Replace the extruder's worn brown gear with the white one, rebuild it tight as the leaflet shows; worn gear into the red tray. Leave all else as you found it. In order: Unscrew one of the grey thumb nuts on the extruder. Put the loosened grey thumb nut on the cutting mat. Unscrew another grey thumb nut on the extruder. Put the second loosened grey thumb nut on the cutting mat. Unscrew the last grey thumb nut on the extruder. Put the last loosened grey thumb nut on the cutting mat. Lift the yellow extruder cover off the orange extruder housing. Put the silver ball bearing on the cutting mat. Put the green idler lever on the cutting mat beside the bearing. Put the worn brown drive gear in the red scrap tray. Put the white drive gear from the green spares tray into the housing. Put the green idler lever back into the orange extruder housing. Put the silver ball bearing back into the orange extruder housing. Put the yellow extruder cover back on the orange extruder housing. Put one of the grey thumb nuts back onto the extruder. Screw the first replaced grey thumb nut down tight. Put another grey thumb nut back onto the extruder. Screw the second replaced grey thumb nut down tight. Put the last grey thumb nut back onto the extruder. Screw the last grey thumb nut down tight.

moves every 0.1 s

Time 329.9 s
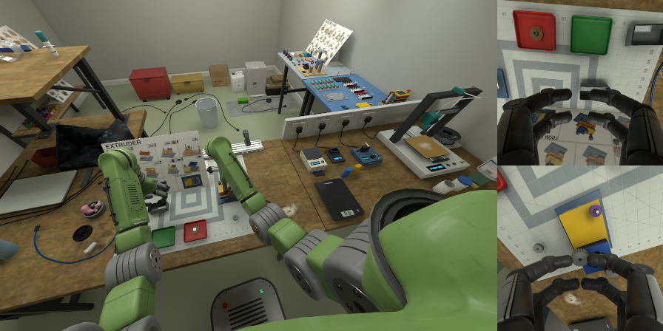C551 R481672356517599498512500599018t518483631i518517631m482508628r482491628e514629295 L401664334503600501404504473022t518519631i518481631m482481631r482519631e430622265

hold
hold
R502500499t500504498i499494498m500501500
R502501499500499500500t500502499i500497499m500501500
Rt500499500i500501500
Rm500501500r500499500
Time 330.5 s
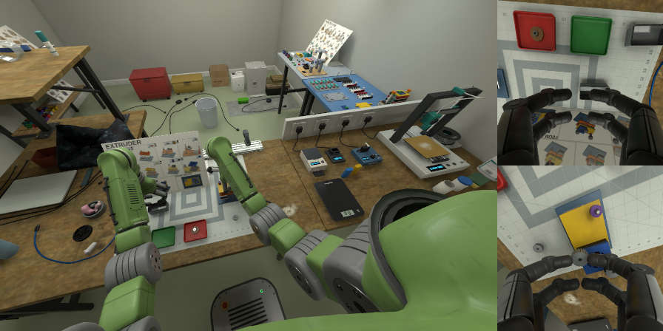C551 R481672356517599498511500599018t518483630i518517631m482509628r482491628e514629295 L401664334504600501404504473022t518519631i518481631m482481631r482519631e430622265

Rt500497500i500502500m500502500r500497500
Rt500497500i500503500m500503500
Rt500495500i500505500m500505500r500494500
Rt500495500i500506500m500511501r500490502
Rt500497500i500503499m500511501r500490502 L501499499
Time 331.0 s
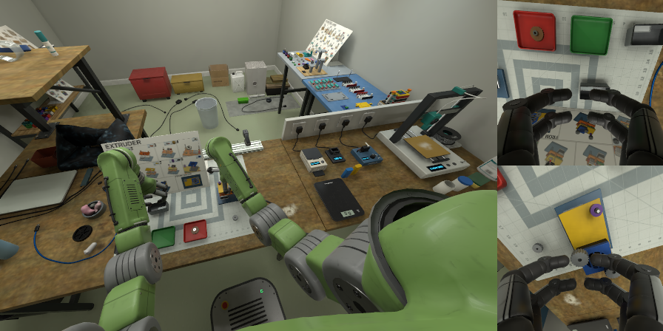C551 R481672356517599498511500599029t518478630i518522631m482514629r482485628e514630295 L401664334504600501404504473022t518519631i518481631m482481631r482519631e430622265

Rm500508501r500492502
Rm500504501
hold
R501495499m500501501
R501490499
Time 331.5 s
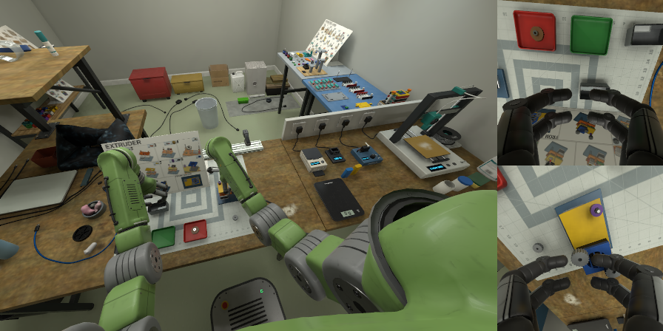C551 R481672356517599498511500599031t518476630i518523630m482523630r482478630e514629295 L401664334504600501404504473022t518519631i518481631m482481631r482519631e430622265

R501483499
R502479498500497500500
R503484495500489500500e502483495
R503493491500479499500e504488489
R503498487500466499500e507494482
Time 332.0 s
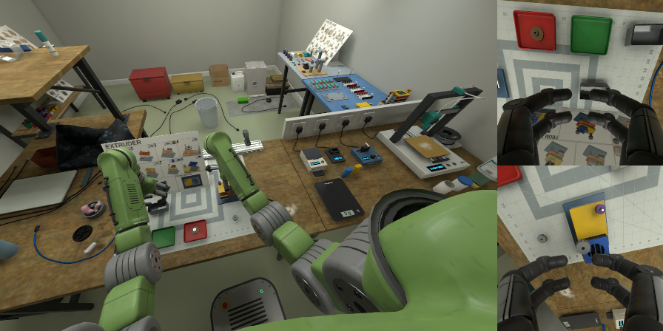C551 R482665354517599501495500600031t518477630i518523630m482523631r482477630e515623292 L401664334504600501404504473022t518519631i518481631m482481631r482519631e430622265

R503499485500456500500e511500478
R502499482500449500500
R501500481500447499500
R501500479500446499500
R500500478500446499500
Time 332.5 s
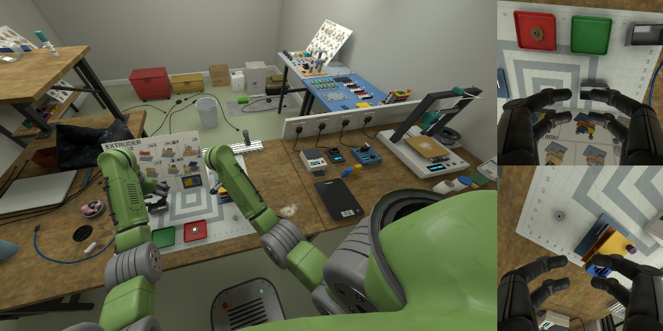C551 R482664346510598515418500558031t518477630i518523630m482523631r482477630e522625279 L401664334504600501404504473022t518519631i518481631m482481631r482519631e429622266

R499500477500447499500
R498500476500448500500
R498500478500454500500
R498501481500462500500
R499508486500474500500
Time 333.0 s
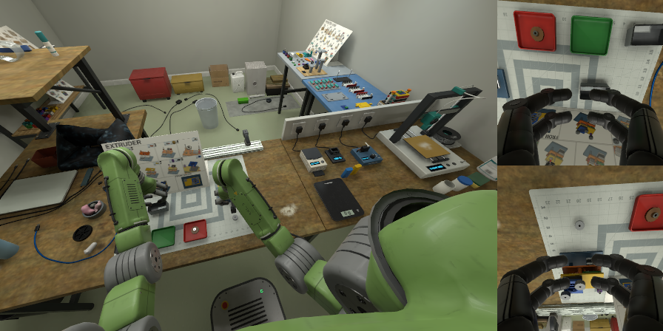C551 R480664335495598518403500475031t518477630i518523630m482523631r482477630e531627268 L401663334504600501404504473022t518519631i518481631m482481631r482519631e429622266

R500517492500485500500
R501530496500494500500
R501539499
R501542499
R501537499
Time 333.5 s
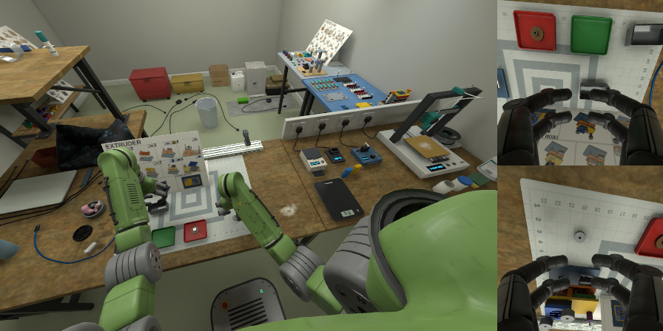C551 R480680333493598517408500462031t518477630i518523630m482523631r482477630e534633264 L401664334503600501404504473022t518519631i518481631m482481631r482519631e429622266

R501525499
R501513499
R501504499
hold
hold
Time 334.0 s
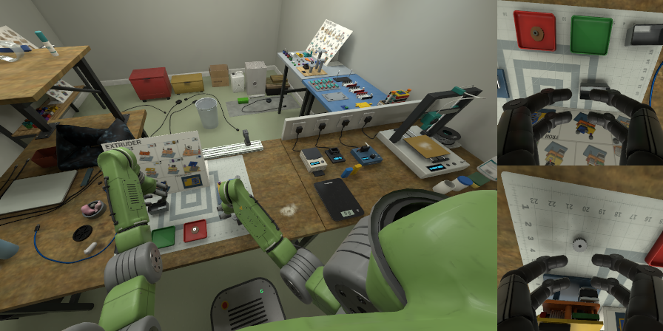C551 R480688333493598517407500462031t518477630i518523630m482523631r482477630e534636263 L401664334504600501404504473022t518519631i518481631m482481631r482519631e429622266

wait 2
R500502499
R500505499
R501510499
R501515498
R501517498
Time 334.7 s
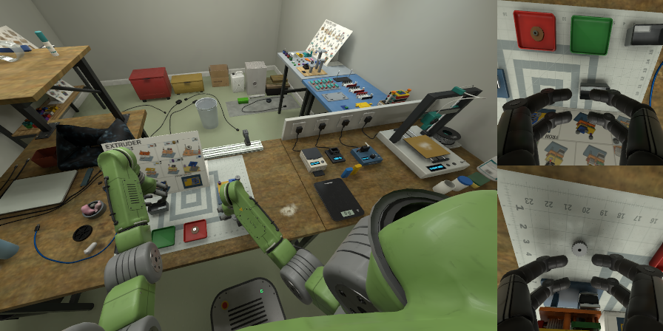C551 R480692333493598517407500462031t518477630i518523630m482523631r482477630e535637263 L401664334503600501404504473022t518519631i518481631m482481631r482519631e429622266

R501517498
R501512499
R501507499
hold
hold
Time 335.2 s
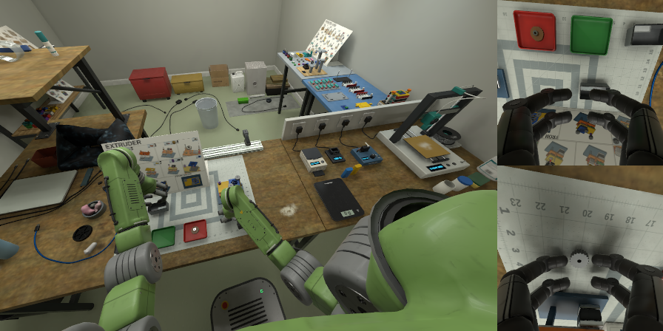C551 R480698332493598517407500462031t518477630i518523630m482523631r482477630e535638263 L401664334504600501404504473022t518519631i518481631m482481631r482519631e429622266

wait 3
R500500499500499500500t501505500i500495500m500495500r500504500
hold
Rm500495500r500504500
R501499499t500503500i500495500m500495500r500504500
Rt500498500i500500501m500495500r500504500
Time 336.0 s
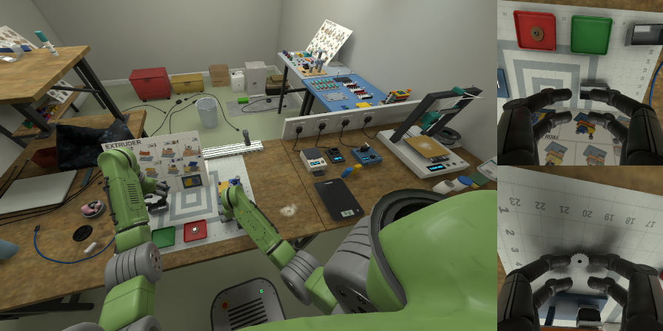C551 R480698332493598517408500462022t519481631i518519631m482517631r482482630e535638263 L401664334504600501404504473022t518519631i518481631m482481631r482519631e429622266

Ri500501500m500495500r500504500
Rm500495500r500504501
Rm500495500r500504500
Rm500495500r500505500
Rm500495500r500505500
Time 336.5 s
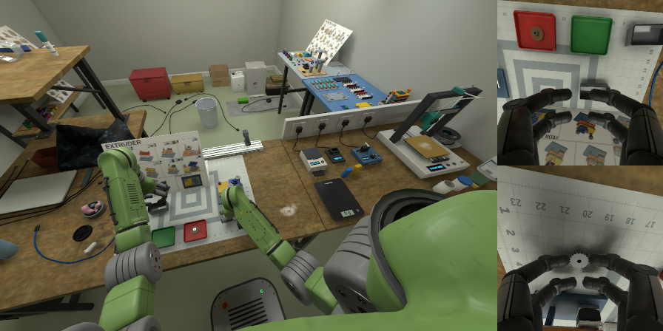C551 R480698332493598517408500462025t519479630i518520631m482510631r482488630e535638263 L401664334504600501404504473022t518519631i518481631m482481631r482519631e429622266

Rm500495500r500505500
Rm500495500r500505500
Rm500497500r500505500
Rt500505499i500496499m500497498r500503498
Rt500508498i500492497m500493495r500506496
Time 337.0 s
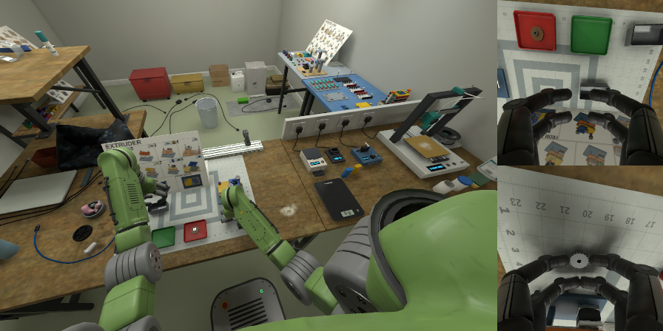C551 R480698332493598517408500462024t519480630i518519631m482506631r482493631e535638263 L401664334504600501404504473022t518519631i518481631m482481631r482519631e429622266

R501499500t500507500i500495500m500498499r500503499
R501497500t500503500i500497499m500496499r500504499
R501494499t500504498i500493497m500493496r500507496
R501492499t500507496i500488494m500489493r500511493
R500492499
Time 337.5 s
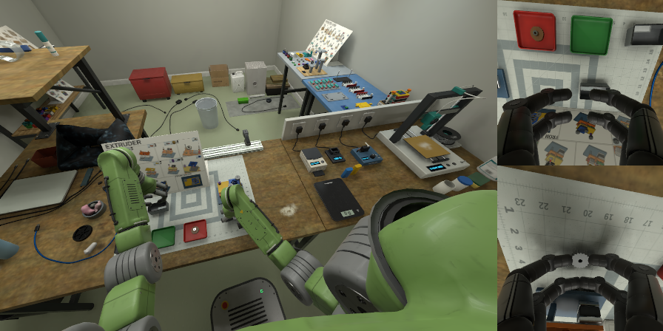C551 R480696332493598517408500461019t519483631i518518631m482505631r482493630e535638263 L401664334504600501404504473022t518519631i518481631m482481631r482519631e429622266

Rt500508496i500488494m500488493r500512493
hold
hold
R501496499
R501491499
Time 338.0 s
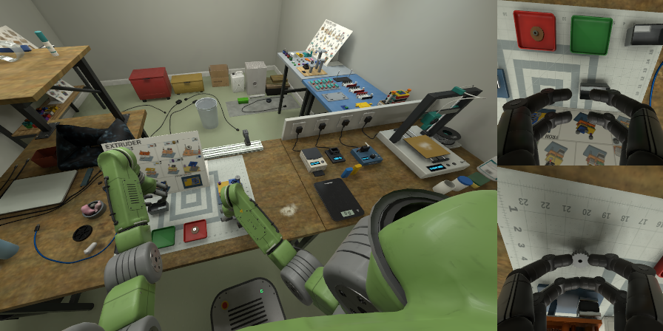C551 R480694332493598517408500462019t519484631i518518631m482505631r482493631e535637263 L401664334504600501404504473022t518519631i518481631m482481631r482519631e429622266

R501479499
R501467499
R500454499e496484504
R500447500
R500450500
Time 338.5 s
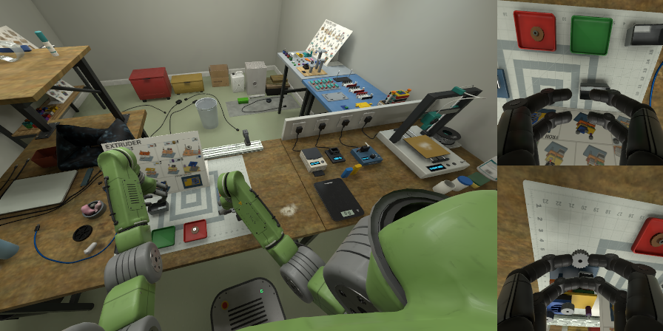C551 R480673332492598518408500462018t519484631i518518630m482505631r482493631e534632264 L401664334504600501404504473022t518519631i518481631m482481631r482519631e429622266

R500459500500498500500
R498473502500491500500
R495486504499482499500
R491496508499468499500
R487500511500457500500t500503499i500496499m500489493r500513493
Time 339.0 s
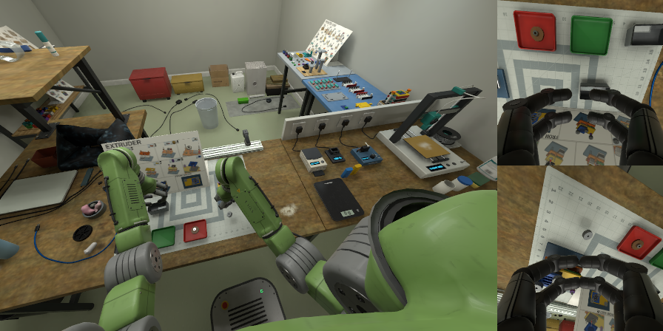C551 R477664335488598513426500432000t519491627i518507625m482505631r482494631e531626268 L401663334503600501404504473022t518519631i518481631m482481631r482519631e429622266

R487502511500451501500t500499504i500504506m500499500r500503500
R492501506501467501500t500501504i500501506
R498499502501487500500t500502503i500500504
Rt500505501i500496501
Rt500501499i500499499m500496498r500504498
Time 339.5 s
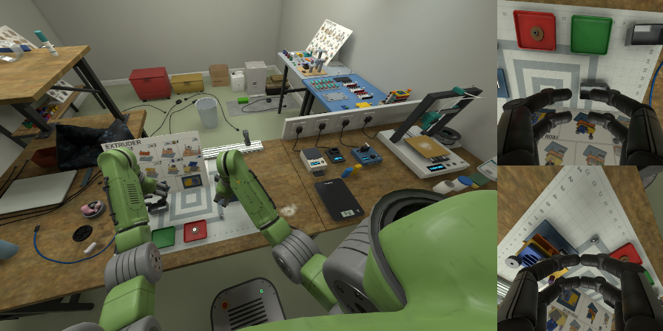C551 R474664337483598508457500410000t519494631i518507631m482506632r482493632e529624272 L401664334503600501404504473022t518519631i518481631m482481631r482519631e429622265

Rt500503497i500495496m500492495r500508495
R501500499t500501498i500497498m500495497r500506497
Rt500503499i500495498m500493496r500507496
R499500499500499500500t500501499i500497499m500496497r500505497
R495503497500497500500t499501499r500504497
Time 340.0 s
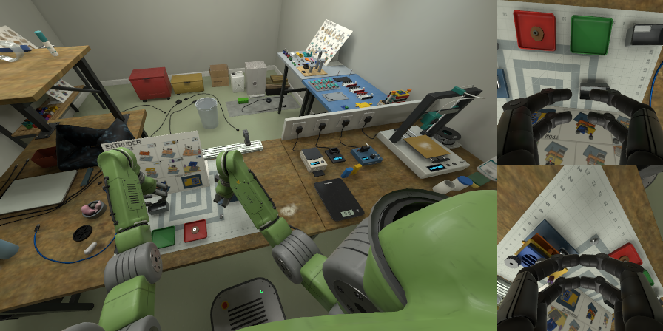C551 R473664337483598508458500409000t519494630i518506630m482506631r482494631e528624272 L401664334504600501404504473022t518519631i518481631m482481631r482519631e429622266

R489512494500493500500i500498499
R483522492500490500500
R477530490500487501500m500496498
R473535489500485501500m500497498
R473535489500484501500r500503498
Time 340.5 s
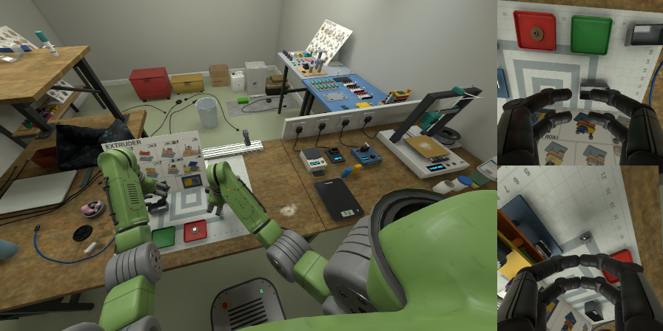C551 R462678333482598503479500402000t518493630i518506630m482506631r482494631e525628274 L401664334503600501404504473022t518519631i518481631m482481631r482519631e429622266

R476531490501486501500
R483524492501490501500
R490519494501493501500
R496517496m500497498
R500515498
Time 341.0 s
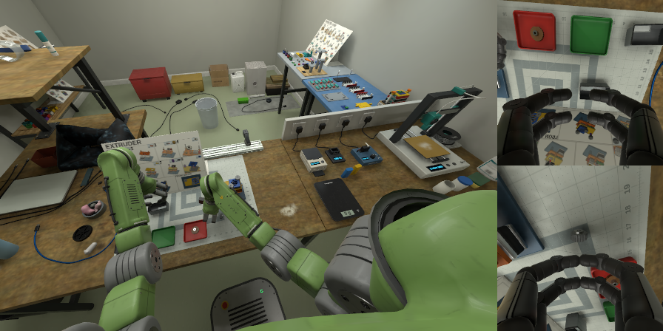C551 R455690330482598502493500400000t518493630i518506630m482506631r482494631e522631275 L401664334503600501404504473022t518519631i518481631m482481631r482519631e430622266

R501513499500500501500
R503511500
R505506500m500498498r500502498
R507502499
R507500498
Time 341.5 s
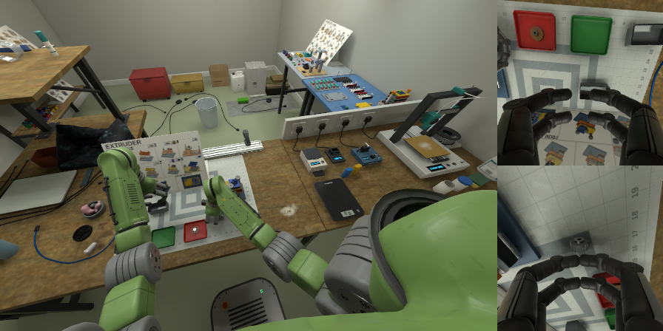C551 R457694330481598501493500400000t518493630i518506630m482506630r482494630e523632274 L401664334504600501404504473022t518519631i518481631m482481631r482519631e430622265

R507499498
R508499499
R508499499
R508499499
R507499499
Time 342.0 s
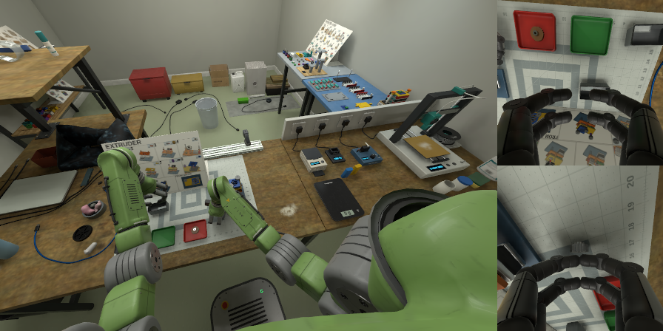C551 R460694330481598501493500400000t518493630i518506630m482506630r482494630e525633272 L401664334504600501404504473022t518519631i518481631m482481631r482519631e429622266

R506498499
R504495499
R503488499
R503483499
R503484499
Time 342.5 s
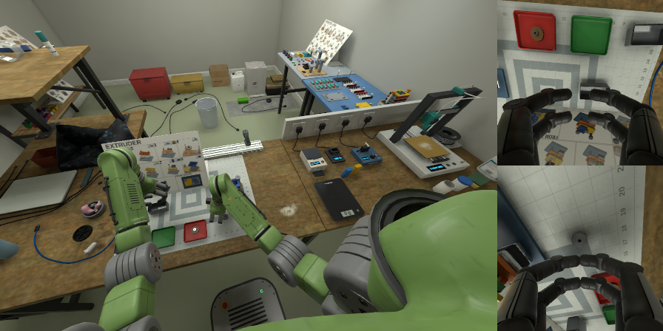C551 R462689330481598502492500400000t518493630i518506630m482506630r482494630e526632272 L401664334504600501404504473022t518519631i518481631m482481631r482519631e429622266

R502490499
R501495499
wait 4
Rt500501500i500499499m500499499r500501499
Rt500495500i500504500m500505500r500495500
Rt500488502i500512501m500515501r500485501
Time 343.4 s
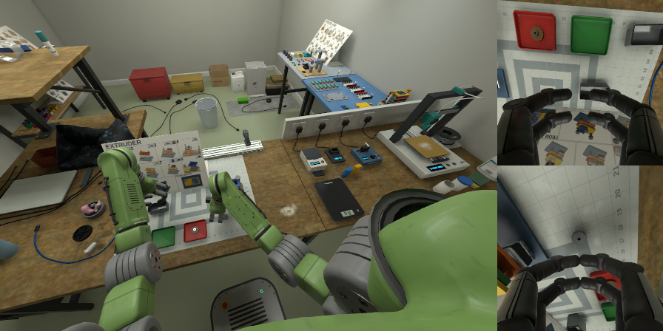C551 R462687329481598501493500400000t518492630i518507630m482507630r482493630e526631272 L401664334504600501404504473022t518519631i518481631m482481631r482519631e429622266

R501499500t500484501i500516501m500519501r500481501
hold
Rm500507500r500493500
hold
hold
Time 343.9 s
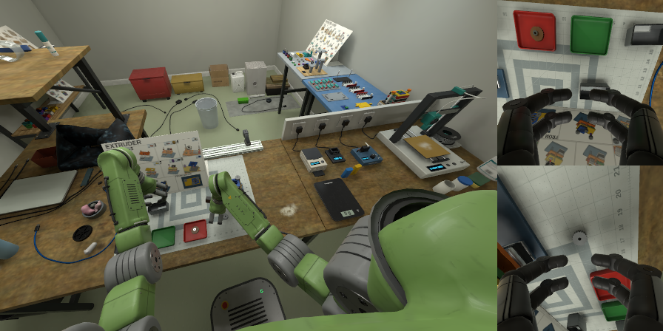C551 R462687330481598501493500400031t518476631i518523631m482525631r482475631e526631272 L401664334504600501404504473022t518519631i518481631m482481631r482519631e429622266

Rm500499500r500501500
hold
R501500499
R504502499r500501500
R506504499m500499500r500501500
R509507499
R509509498
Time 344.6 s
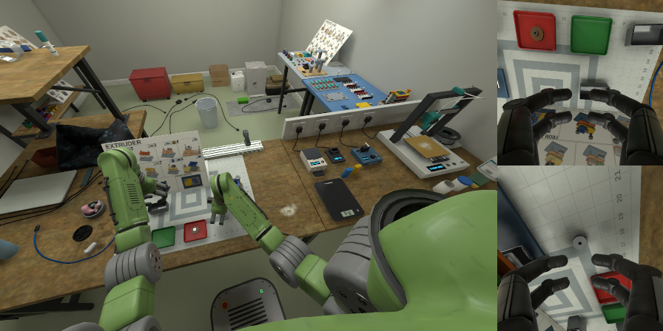C551 R464689330481598501492500400031t518476631i518523631m482524631r482476631e528632271 L401664334504600501404504473022t518519631i518481631m482481631r482519631e429622266

R506511498
R503512499
R501513500
R501512500
R500509499
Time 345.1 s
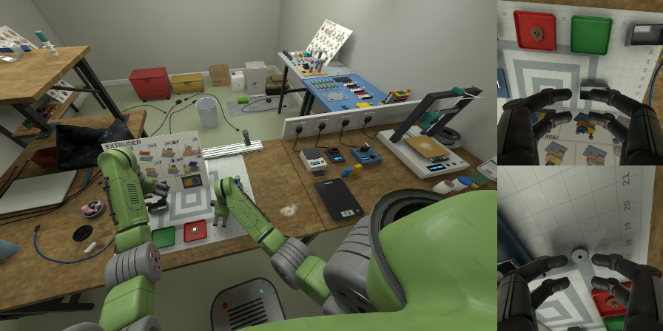C551 R466696330481598501493500400031t518476631i518523631m482523631r482477631e528634270 L401664334504600501404504473022t518519631i518481631m482481631r482519631e429622266

R501506499
R501503499
hold
hold
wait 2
Rt501504500i500496500m500496500r500504500
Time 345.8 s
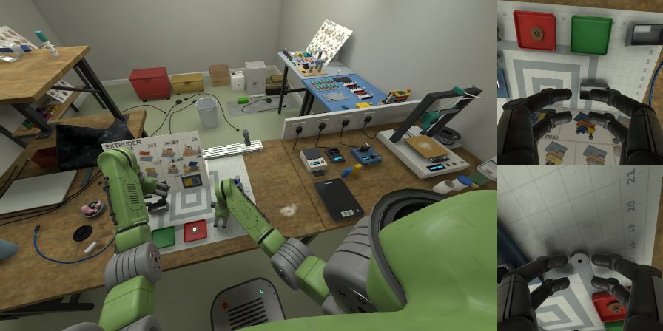C551 R466698329481598501493500400031t518476631i518523631m482523631r482477631e528634270 L401664334504600501404504473022t518519631i518481631m482481631r482519631e429622266

Rt501505500i500495500m500495500r500505500
Ri500495500m500495500r500505500
Rt500503500i500495500m500495500r500505500
Rt500503500i500495500m500495500r500505500
Rt500498500i500500499m500495500r500505500
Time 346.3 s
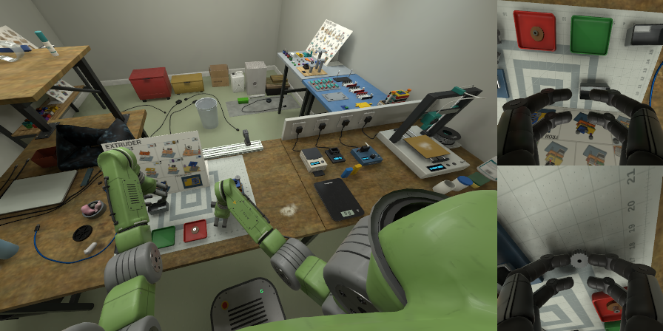C551 R466698329481598501493500400021t519481631i518518631m482517631r482483631e528634270 L401664334504600501404504473022t518519631i518481631m482481631r482519631e429622266

Rt500497499m500495500r500505500
Rm500495500r500505500
Rm500495500r500505500
Rm500495500r500505500
Rm500495500r500505500
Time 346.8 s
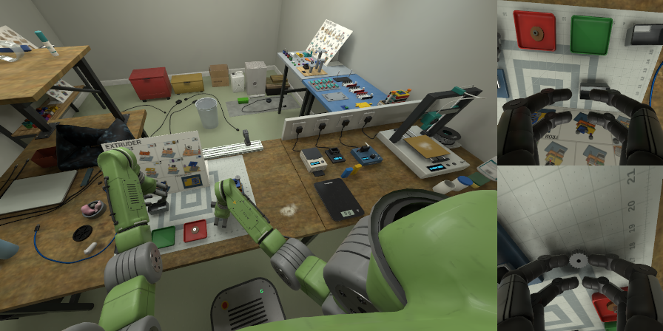C551 R466698329481598501493500400024t519478630i518518630m482509631r482491631e528634270 L401664334504600501404504473022t518519631i518481631m482481631r482519631e429622266

Rm500495500r500505500
Rt500506499i500496499m500497498r500503498
Rt500505500i500498500m500497499r500503499
Rt500508500i500496500
Rt500503499i500497499m500496498r500504498
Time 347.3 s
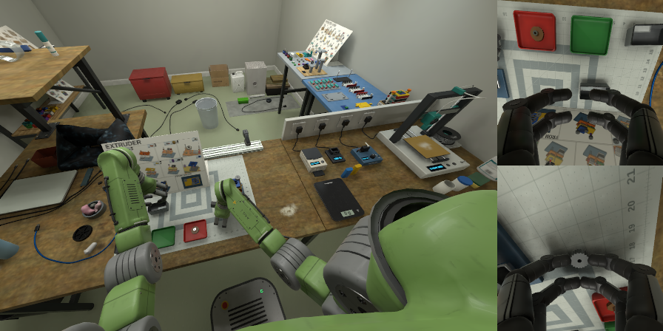C551 R466698329481598501493500400020t519482631i518518631m482507631r482493631e528634270 L401664334504600501404504473022t518519631i518481631m482481631r482519631e429622266

R501497499t500505497i500492496m500492495r500508495
R501494499t500506496i500488494m500489493r500511493
R501492500
R501493500t500508497i500488495m500488494r500512494
R501495499
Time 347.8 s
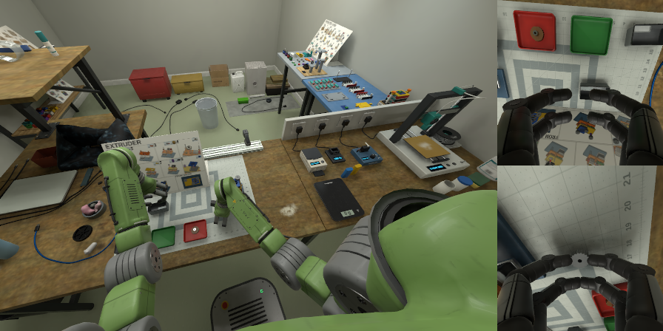C551 R466695330481598501492500400018t519483631i518517630m482506631r482494630e529634270 L401664334504600501404504473022t518519631i518481631m482481631r482519631e429622266

Rm500488493
R500499499
hold
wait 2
R501496499
R501491499
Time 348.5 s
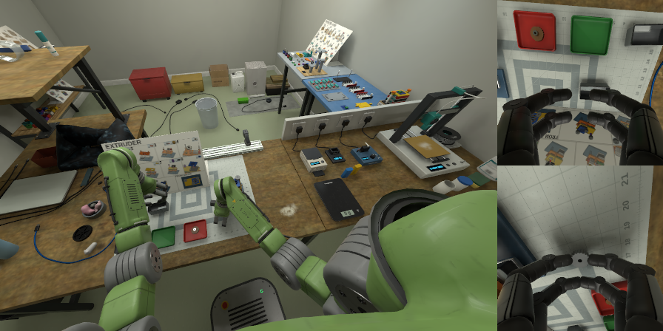C551 R466694329481598501493500400018t519483631i518517631m482506631r482495631e529634270 L401664334504600501404504473022t518519631i518481631m482481631r482519631e429622266

R501479499
R501467499
R500455500e497483504
R501448500
R501449500
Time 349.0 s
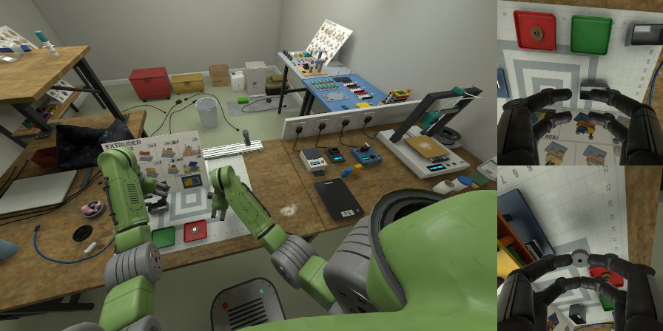C551 R466676330480598502492500400018t519483631i518517631m482506631r482495631e528627271 L401664334504600501404504473022t518519631i518481631m482481631r482519631e429622266

R500458500499498499500
R499473502499491499500
R498486506500481499500
R498497511500468500500
R497501515500457500500
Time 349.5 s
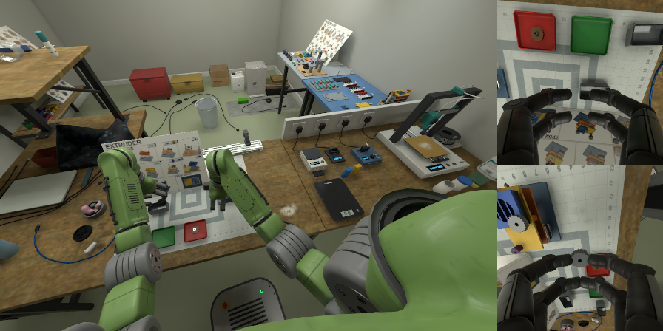C551 R465664332481598496519500402018t519483631i518517631m482506631r482495631e524620276 L401664334503600501404504473022t518519631i518481631m482481631r482519631e429622266

R498503517500450500500
R499503519500446500500
R500503521500445500500
R501503522501444501500
R502503523501444501500
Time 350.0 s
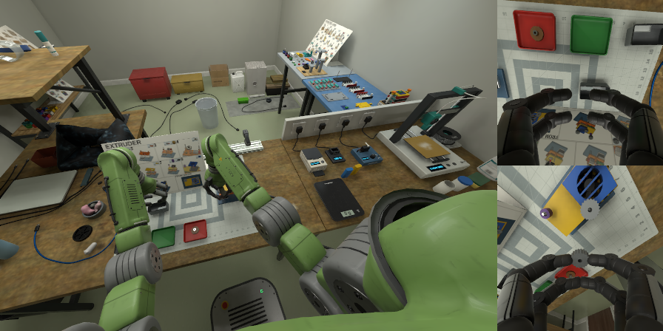C551 R464666342493598482591499459018t519483631i518517631m482506631r482495631e515609291 L401664334503600501404504473022t518519631i518481631m482481631r482519631e430622265

R503503525501444501500e480483528
R503503527501445500500
R503503526501447500500
R502501523501454501500
R501502519501463501500
